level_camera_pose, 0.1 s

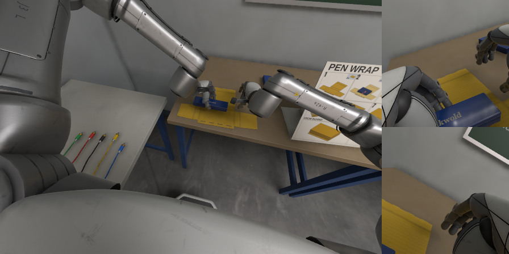R 243 464 486, -2 92 39, 28 -37 89, 67, tips 12 8 134, 25 90 135, 6 91 135, -11 92 131. L 94 455 452, 38 93 -5, -28 7 -96, 40, tips 14 -20 134, 25 -76 135, 6 -76 135, -11 -76 131. Base. Camera 509, 0 83 56, 100 0 0
R561616372498592539528463589067t500500500i500500500m500500500r500500500 L523614363538593495472507404040t500500500i500500500m500500500r500500500 B500500500

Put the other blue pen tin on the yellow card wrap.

R568610375500592539541464584064t501503500 L524614362538593495472507404025t496477495i499510497m500506498r500503499
